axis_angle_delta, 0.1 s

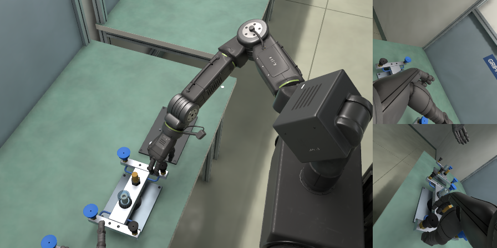R 428 -158 926, 4 2 -100, 46 89 4, 50, tips 13 8 104, 20 71 105, 5 71 105, -9 34 53, -18 33 49. L 501 179 1135, 63 -77 -6, -69 -60 41, 81, tips 13 10 103, 18 -89 104, 3 -89 105, -11 -90 102, -24 -88 86. Base. Camera 219 430 1942, 14 -59 -79, -97 -24 1

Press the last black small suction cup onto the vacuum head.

right position: 0.1 -0.9 2.7; rotation: 0.33 0.56 -0.76 6.6; gripper: 5.0; thumb: 0.0 0.0 0.0; index: 0.0 0.0 0.0; middle: 0.0 0.0 0.0; ring: 0.0 0.0 0.2; little: 0.0 0.0 0.0
left position: 0.0 0.0 0.0; rotation: 0.19 -0.98 0.02 0.1
base: 0.0 0.0 0.0
